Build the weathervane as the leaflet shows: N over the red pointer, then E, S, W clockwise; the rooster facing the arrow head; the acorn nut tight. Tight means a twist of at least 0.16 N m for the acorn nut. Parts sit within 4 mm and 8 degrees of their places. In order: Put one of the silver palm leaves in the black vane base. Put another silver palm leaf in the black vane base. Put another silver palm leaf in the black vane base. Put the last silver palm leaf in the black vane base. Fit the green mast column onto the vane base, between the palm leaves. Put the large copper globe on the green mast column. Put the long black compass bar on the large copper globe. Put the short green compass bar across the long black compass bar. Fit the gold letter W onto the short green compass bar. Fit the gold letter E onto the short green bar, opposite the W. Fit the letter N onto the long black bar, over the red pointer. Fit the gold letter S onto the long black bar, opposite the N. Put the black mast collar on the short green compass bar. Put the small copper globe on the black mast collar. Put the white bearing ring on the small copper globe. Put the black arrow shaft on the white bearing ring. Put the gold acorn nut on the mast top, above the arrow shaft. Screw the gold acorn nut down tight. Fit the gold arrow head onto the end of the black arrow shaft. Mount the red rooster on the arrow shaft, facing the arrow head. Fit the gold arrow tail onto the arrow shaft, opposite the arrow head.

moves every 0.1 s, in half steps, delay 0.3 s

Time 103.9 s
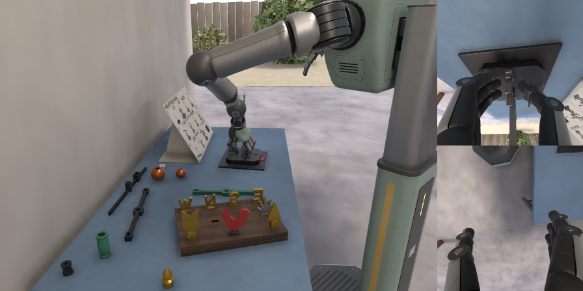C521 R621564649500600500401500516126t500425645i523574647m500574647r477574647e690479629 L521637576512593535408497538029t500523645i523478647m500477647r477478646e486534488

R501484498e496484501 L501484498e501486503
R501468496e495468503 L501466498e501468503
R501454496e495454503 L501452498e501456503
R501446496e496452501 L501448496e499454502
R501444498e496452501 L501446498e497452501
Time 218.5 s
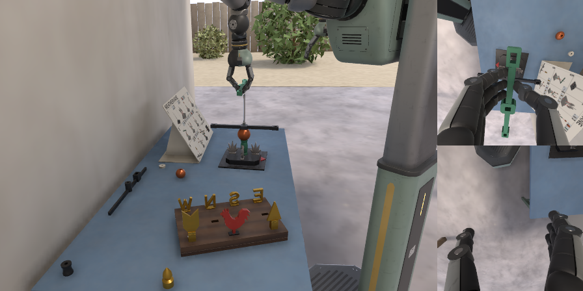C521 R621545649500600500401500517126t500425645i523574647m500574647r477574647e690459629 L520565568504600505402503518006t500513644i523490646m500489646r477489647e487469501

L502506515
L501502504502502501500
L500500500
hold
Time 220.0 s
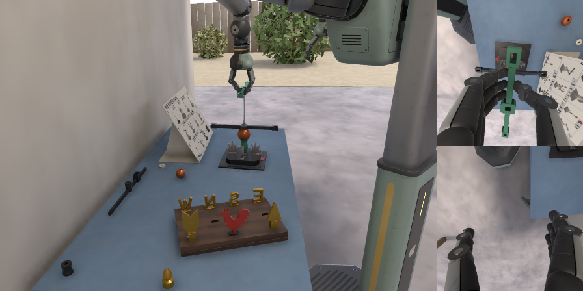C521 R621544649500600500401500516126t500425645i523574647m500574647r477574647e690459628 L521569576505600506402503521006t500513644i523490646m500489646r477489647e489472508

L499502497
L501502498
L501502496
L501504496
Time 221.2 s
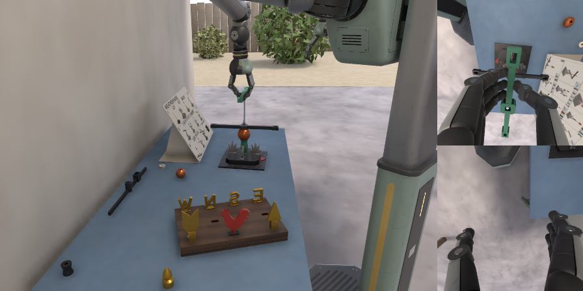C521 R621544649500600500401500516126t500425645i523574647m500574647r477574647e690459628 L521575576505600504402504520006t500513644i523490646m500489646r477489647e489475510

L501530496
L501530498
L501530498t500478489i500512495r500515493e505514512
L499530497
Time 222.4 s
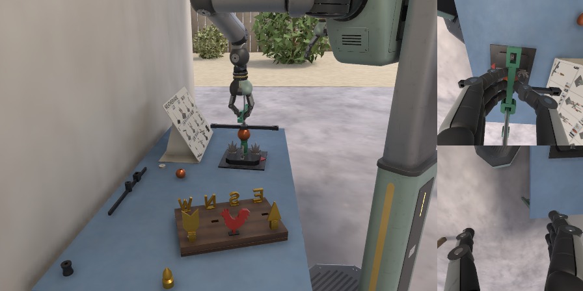C521 R621544649500600500401500516126t500425645i523574647m500574647r477574647e690459628 L521596576505600504402504520006t500513644i523490646m500489646r477489647e490487514

L501514498
L499510497
L499504497
hold
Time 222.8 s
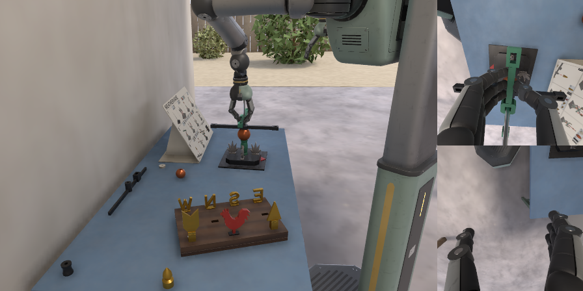C521 R621544649500600500401500516126t500425645i523574647m500574647r477574647e690459628 L521600576505600504402504520006t500513644i523490646m500489646r477489647e491490515

L501498496
hold
hold
hold
L501500498
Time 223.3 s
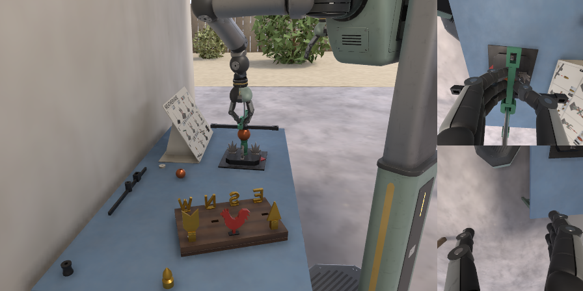C521 R621544649500600500401500516126t500425645i523574647m500574647r477574647e690459628 L521601576505600504402504520006t500513644i523490646m500489646r477489647e491491515

L501502498
L501502498502500501500
L501502498
L501502496
L501502496
L501502496
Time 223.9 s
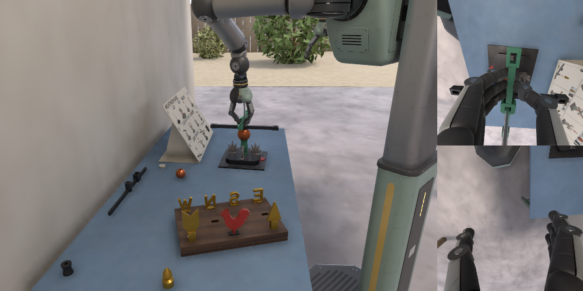C521 R621544649500600500401500516126t500425645i523574647m500574647r477574647e690459628 L521602576505600504402504520006t500513644i523490646m500489646r477489647e491491515

L499502497
L499502497
L501504498
L501504496
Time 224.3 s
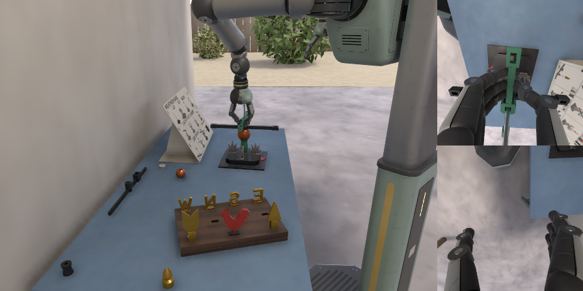C521 R621544649500600500401500516126t500425645i523574647m500574647r477574647e690459628 L521603576505600504402504520006t500513644i523490646m500489646r477489647e491492515

L501506496
L501508498
L501508498
L499506497
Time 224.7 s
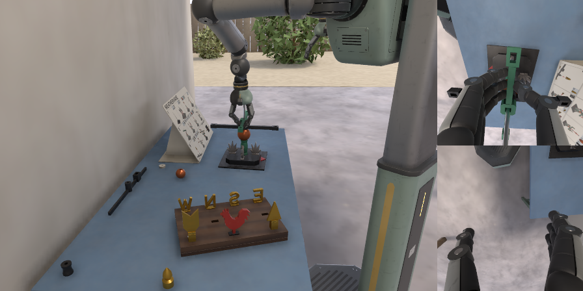C521 R621544649500600500401500516126t500425645i523574647m500574647r477574647e690459628 L521604576505600505402504520006t500513644i523489647m500489646r477489646e491493515

L498496499
hold
L501498498
hold
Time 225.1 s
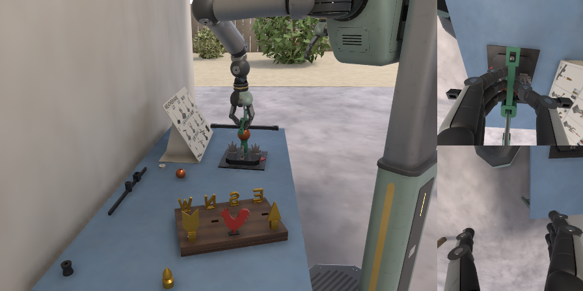C521 R621544649500600500401500516126t500425645i523574647m500574647r477574647e690459628 L521605576505600505402504520006t500513644i523489647m500489646r477490646e491493515

hold
hold
L500498500499500502500
L500498500497500503500
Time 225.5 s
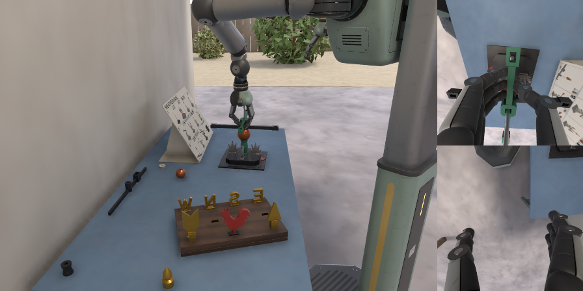C521 R621544649500600500401500516126t500425645i523574647m500574647r477574647e690459628 L521604576505600505402504520006t500513644i523489647m500489646r477490646e491493515

L500496500494502505500
L500496500494502506500
hold
L501502498497500501500
L499504497
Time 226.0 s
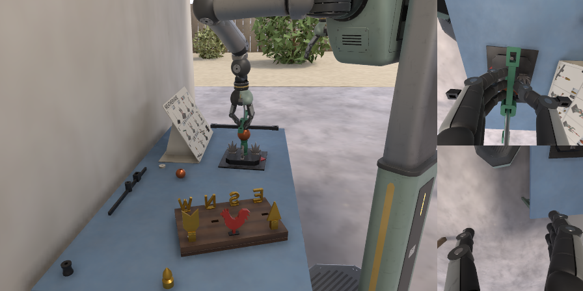C521 R621544649500600500401500516126t500425645i523574647m500574647r477574647e690459628 L521604576502600502402502521006t500513644i523489647m500489646r477490646e492492519

L501506498
L501506498
L501508498
L499510497i500514494r500513495
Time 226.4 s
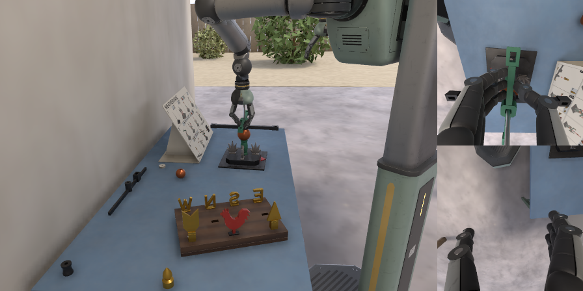C521 R621544649500600500401500516126t500425645i523574647m500574647r477574647e690459628 L521604576501600500402501521006t500513644i523489647m500489646r477490646e493492519

L498510499499500502500
L498508499
L501508498
L501508498
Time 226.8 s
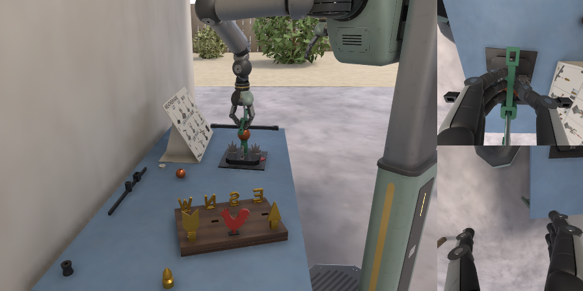C521 R621544649500600500401500516126t500425645i523574647m500574647r477574647e690459628 L521605576501600501402501521006t500513644i523489647m500489646r477490646e493493519

L501498498500500500500
hold
hold
hold
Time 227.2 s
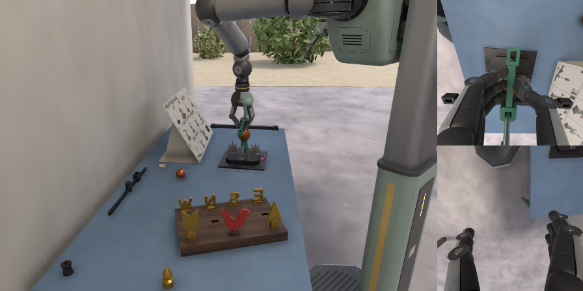C521 R621544649500600500401500516126t500425645i523574647m500574647r477574647e690459628 L521606576501600501402500521006t500513644i523489647m500489646r477490646e493493519

hold
hold
L500500500498500499500
L500498500496500501500
L500496500493498502500
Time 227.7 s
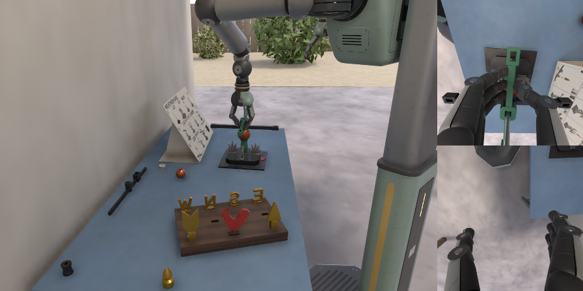C521 R621544649500600500401500516126t500425645i523574647m500574647r477574647e690459628 L521606576501600501402500521006t500513644i523489647m500489646r477489646e493493519

L502496501491498501500
L502496501491500501500
L500496500491500501500
L500496500491498501500
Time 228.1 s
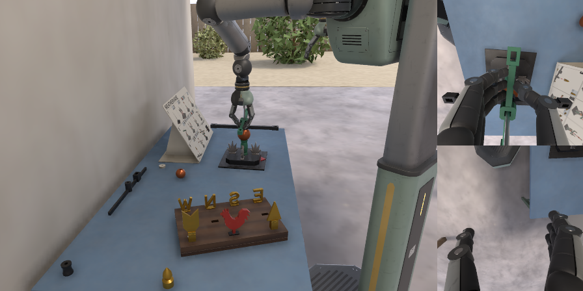C521 R621544649500600500401500517126t500425645i523574647m500574647r477574647e690459628 L521605576500600496402501521006t500513644i523489647m500489646r477489646e495493522

L500496500491498501500
L501494498493500502500
hold
hold
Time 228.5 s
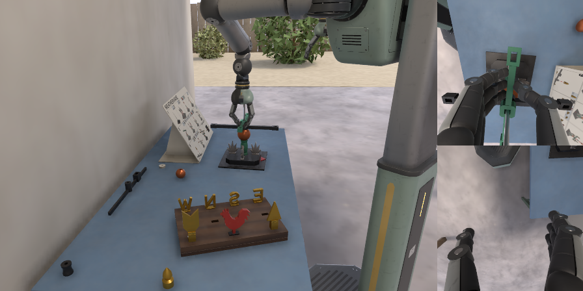C521 R621545649500600500401500516126t500425645i523574647m500574647r477574647e690459628 L521604576499599490402501520006t500513644i523490647m500489646r477489647e497493526

L499498496500500500500
hold
L499500496
hold
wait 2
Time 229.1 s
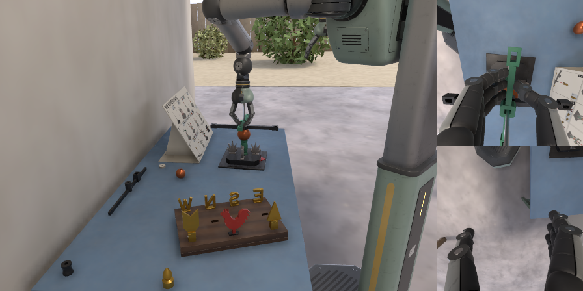C521 R621544649500600500401500517126t500425645i523574647m500574647r477574647e690459628 L521604576499599488402501520006t500513644i523490647m500489646r477489647e498493528

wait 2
L501500498
L501504498
L501506498
L501504498
L501504498
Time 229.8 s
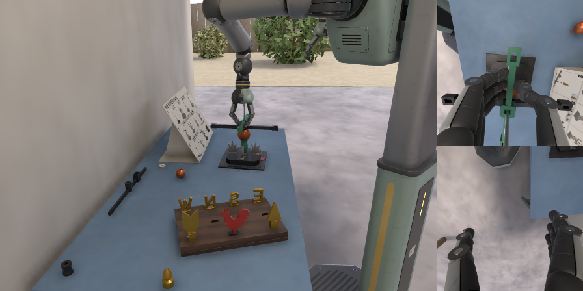C521 R621544649500600500401500516126t500425645i523574647m500574647r477574647e690459628 L521605576499599488402501520006t500513644i523490647m500489646r477489647e498493528

L501506498
L501506498
L501504498
L501506498
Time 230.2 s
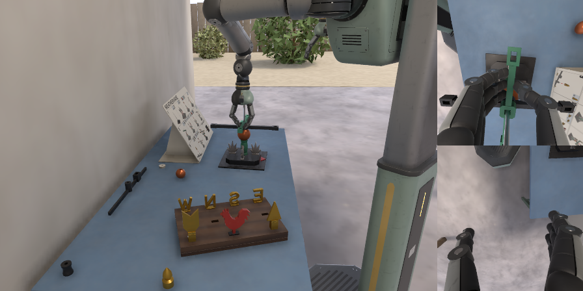C521 R621544649500600500401500516126t500425645i523574647m500574647r477574647e690459628 L521606576499599488402501520006t500513644i523490647m500489646r477489646e499494528

hold
L501498498
hold
hold
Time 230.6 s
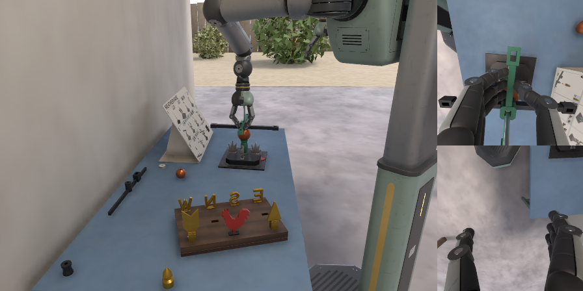C521 R621544649500600500401500516126t500425645i523574647m500574647r477574647e690459628 L521607576499599488402501520006t500513644i523489647m500489646r477489646e499494528

Lt500479490i500514493r500514494
hold
hold
Lt500479490i500513494r500511496
